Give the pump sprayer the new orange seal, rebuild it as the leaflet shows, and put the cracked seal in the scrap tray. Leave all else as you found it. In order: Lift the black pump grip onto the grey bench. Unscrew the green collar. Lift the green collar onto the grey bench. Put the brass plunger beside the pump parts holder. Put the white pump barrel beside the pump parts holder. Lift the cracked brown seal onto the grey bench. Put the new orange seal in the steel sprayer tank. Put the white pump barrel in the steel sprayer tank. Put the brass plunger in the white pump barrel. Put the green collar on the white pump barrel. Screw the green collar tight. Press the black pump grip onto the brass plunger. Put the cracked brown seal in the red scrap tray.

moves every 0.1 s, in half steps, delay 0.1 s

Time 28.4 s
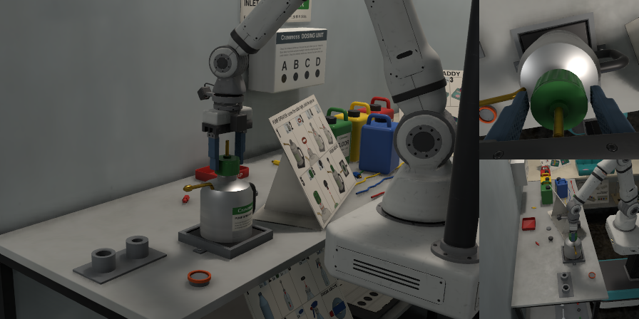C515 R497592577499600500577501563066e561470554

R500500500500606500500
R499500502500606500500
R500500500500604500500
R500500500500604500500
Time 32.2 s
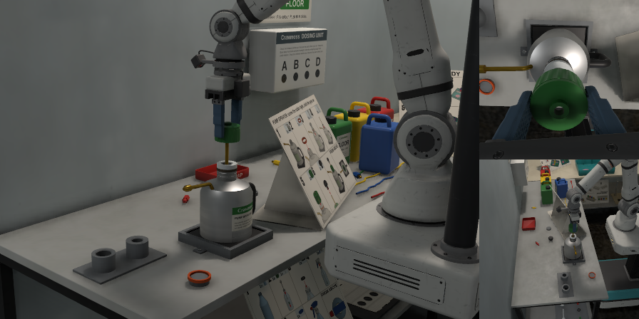C515 R498572578499600500554500584055e572466550

R500494500
hold
hold
R481488504500508500500
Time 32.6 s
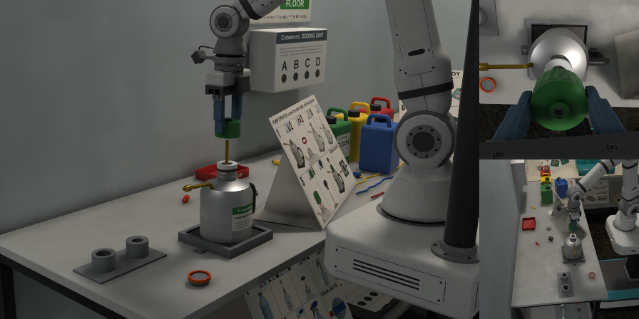C515 R497571578499600500554500584055e573466549

R457480509500522500500
R433498512500552500500
R423526513500580500500
R422554514500600500500
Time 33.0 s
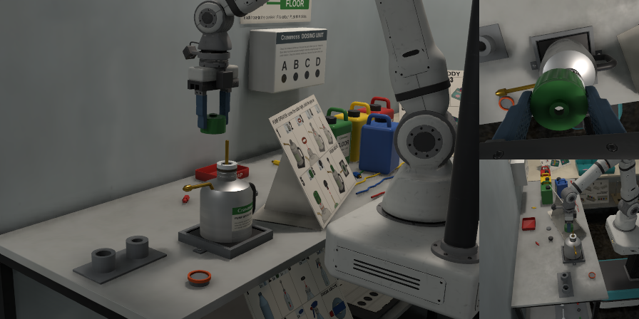C515 R487570580500600500575500566055e567468551

R427572515500610500500
R437582514502612501500
R442586513502612501500
R444584510501614503500
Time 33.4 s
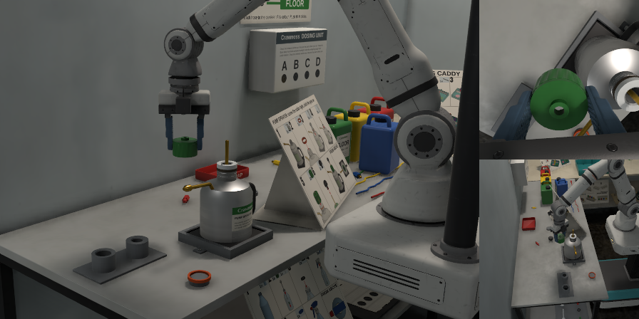C515 R472586583501600501600499491055e548476557

R445582508501614503500
R447582510500612500500
R449584511500612500500
R449586514502614501500
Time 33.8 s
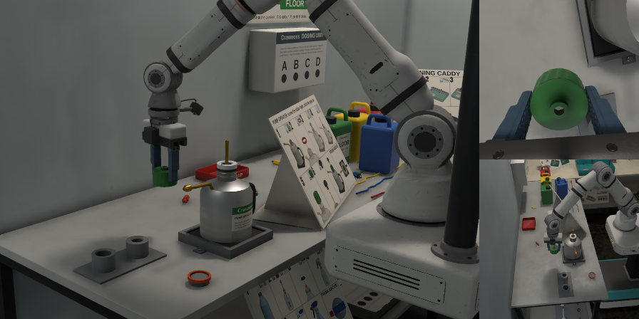C515 R460604585501600500559500419055e533488562

R451584515502614501500
R458576512499612502500
R468568507501610503500
R481558504502594501500
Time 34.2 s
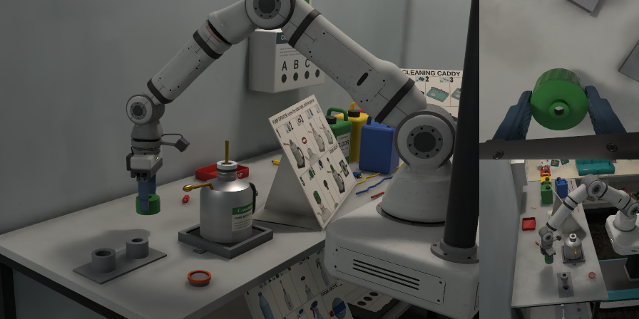C515 R450623588501600500468500405055e518505566

R490548500500572500500
R494536501500542500500
R500526500500516500500
R501512498
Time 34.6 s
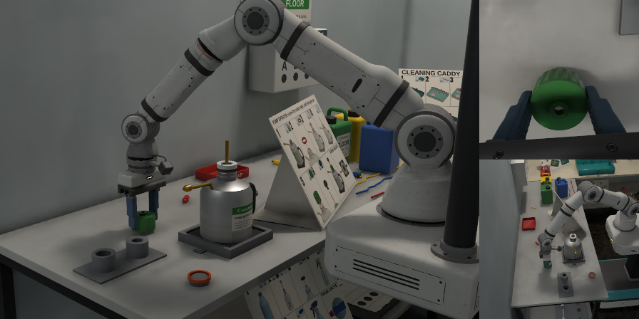C515 R448631588501600500438501422055e514510567

hold
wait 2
R500500500
R500500500500502500518
hold
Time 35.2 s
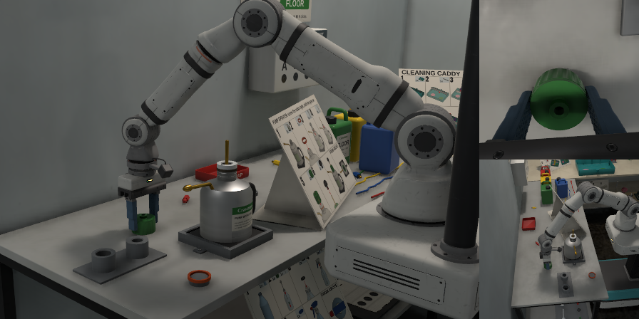C515 R448633588501600500437500422055e514511567

hold
hold
hold
hold
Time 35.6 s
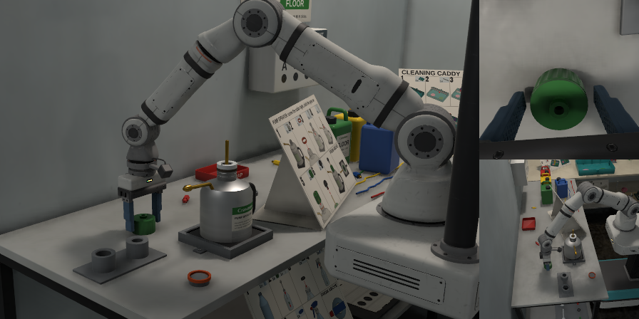C515 R448633588501600500437500423073e514511567

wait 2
R500468500
R503436499
R517412497
R532404496
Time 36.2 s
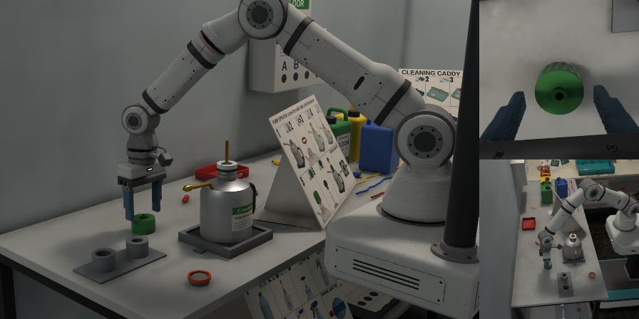C515 R449624588501600500437500423073e516507566

R551402494
R567410491500500500460
R575418491500500500460
R575424491500500500460
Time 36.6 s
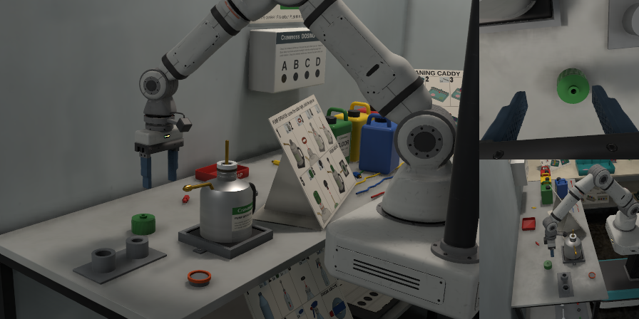C515 R460603586500600500437500423065e529491563

R579426491498500499467
R584426488
R587426483
R589426477501500498500
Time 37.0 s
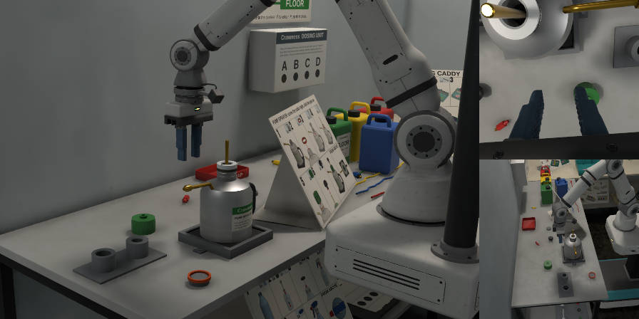C515 R478587583500600499437499423029e547477558

R583432475
R574442474
R554468479
R532500486
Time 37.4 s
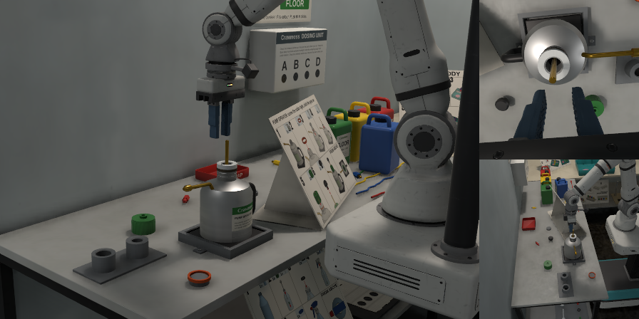C515 R496573577500600500437500422027e571466550

R512538494
R502562501
R501560503
R501544503
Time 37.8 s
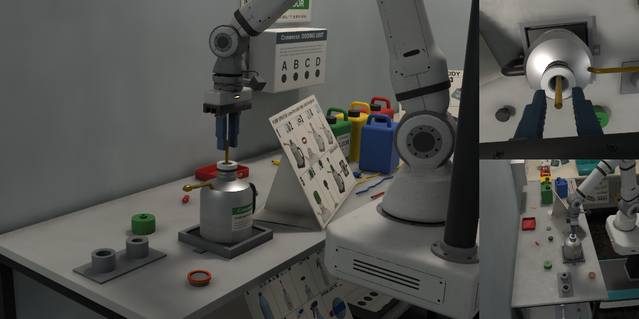C515 R497582577501600500437500422027e568467551

R501522498
R500508500
R500500500
hold
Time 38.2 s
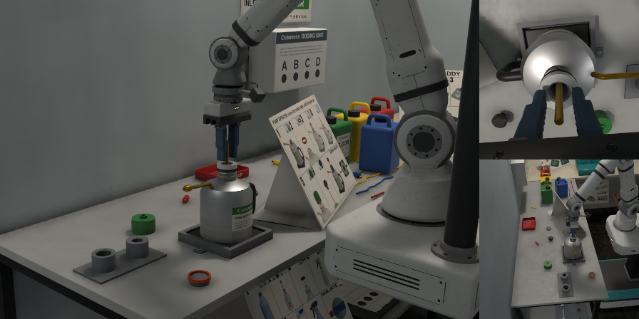C515 R497587577501600500437500422027e564468552

hold
hold
R500500500500500500473
hold
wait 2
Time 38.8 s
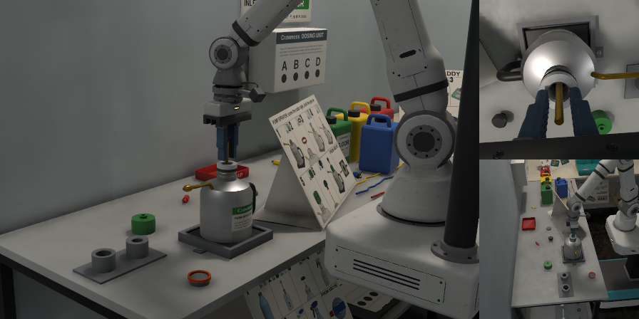C515 R497587577501600500437500422017e564468552

hold
hold
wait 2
R502468501
R502434501
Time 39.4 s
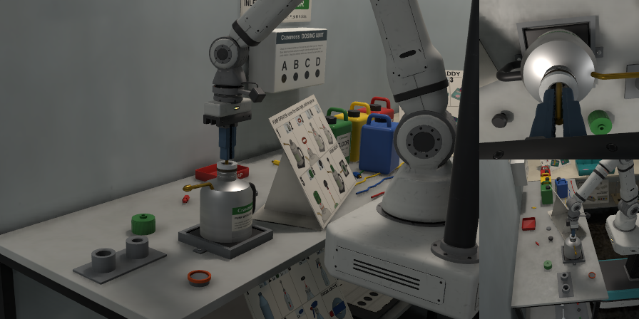C515 R497587577501600500437500422007e564468552

R502408501
R502400501
R500402500
R500412500
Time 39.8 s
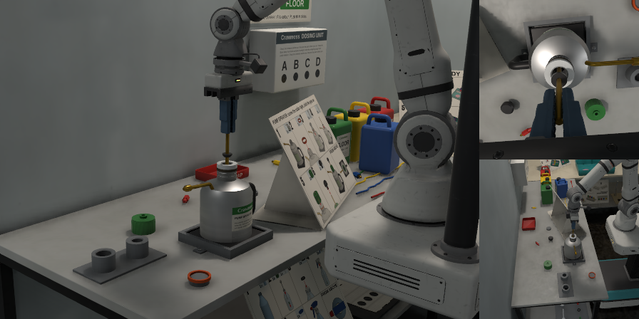C515 R497569577501600500437500422007e574465549

R498434499
R498456499
R498478499
hold
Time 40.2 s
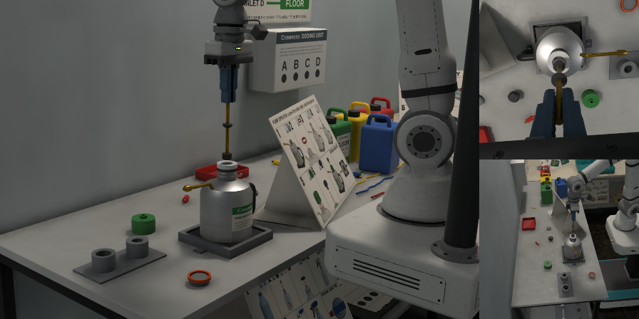C515 R497554577501600500437500423007e580464547

hold
hold
R472486488
R443478477
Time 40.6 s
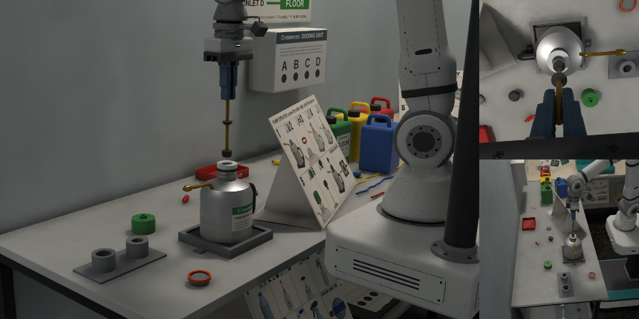C515 R497553576501600500437500423007e580464547

R420498469
R407524465
R409546463
R414562462
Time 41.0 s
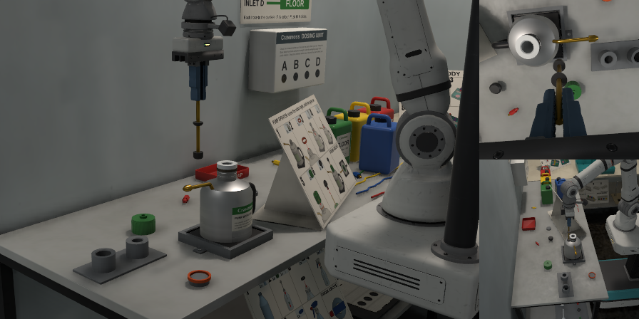C515 R479554570501600500437501423007e567467548

R424568459
R426568456
R433568453
R440570453
